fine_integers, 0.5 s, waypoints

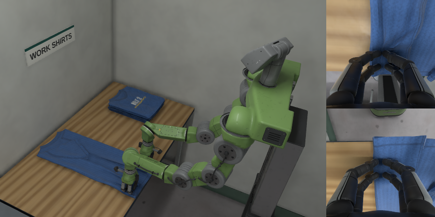R 542 -105 818, 0 0 -100, 1 100 0, 6, tips 18 -11 147, 18 11 147, -18 11 146, -18 -11 146. L 535 119 818, 1 -1 -100, -1 -100 1, 0, tips 18 10 147, 18 -6 146, -18 -5 146, -18 18 146. Base. Camera 45 1124 2195, 27 -76 -59, -92 -39 9
54177,-10524,81826,127,31385,-25,644,1832,-1104,14653,1842,1140,14655,-1842,1150,14638,-1842,-1123,14649,53476,11862,81816,31327,-94,114,41,1847,1032,14657,1842,-610,14597,-1842,-511,14578,-1842,1785,14607,0,0,0

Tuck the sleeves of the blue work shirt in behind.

54088,-10546,81660,127,31393,-46,655,1832,-1145,14591,1842,1222,14687,-1842,1131,14713,-1842,-1113,14687,53314,12209,81672,31366,-88,87,0,1847,864,14592,1842,-551,14581,-1842,-624,14575,-1842,1728,14594,6,5,1
